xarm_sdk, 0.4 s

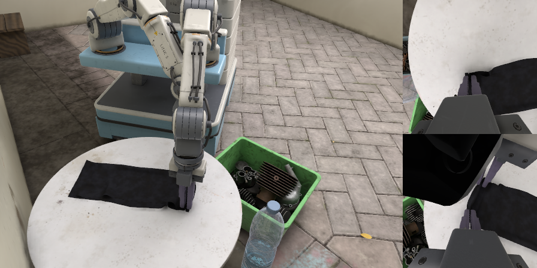R 745 264 336, 46 19 -87, 38 -93 0, 3. L 839 273 334, 7 0 -100, -1 -100 0, 6. Camera 1322 392 960, -77 -14 -62, -21 98 4
right.set_servo_cartesian([744.7, 263.9, 336.2, -179.8, -30.1, 22.0])
right.set_gripper_position(28)
left.set_servo_cartesian([838.9, 273.1, 334.2, 179.9, -4.0, -0.4])
left.set_gripper_position(68)

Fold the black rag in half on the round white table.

right.set_servo_cartesian([744.5, 261.2, 338.1, -180.0, -29.7, 22.0])
right.set_gripper_position(7)
left.set_servo_cartesian([839.1, 270.9, 337.1, 179.8, -4.0, -0.5])
left.set_gripper_position(81)
